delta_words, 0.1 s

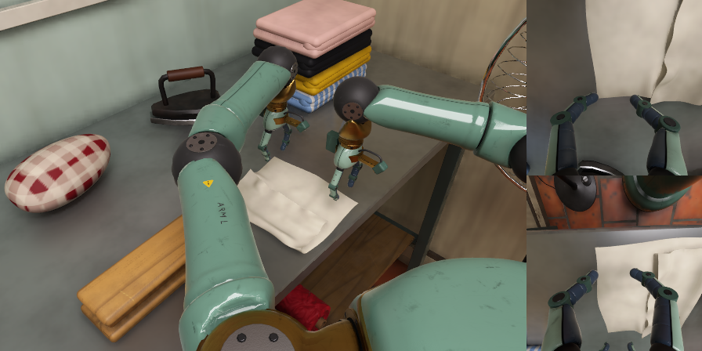R 132 493 540, 0 100 0, -68 0 -74, 32, tips 0 -22 97, 0 21 97. L 19 493 646, 0 100 0, -67 0 -74, 32, tips 0 21 97, 0 -21 97. Camera 531, -1 65 76, 100 1 0

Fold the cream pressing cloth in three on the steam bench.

R left 1 down 18 away 1 open 1t500500500i500500500 L down 18 near 1 tipaway 0 close 1t500500500i500500499
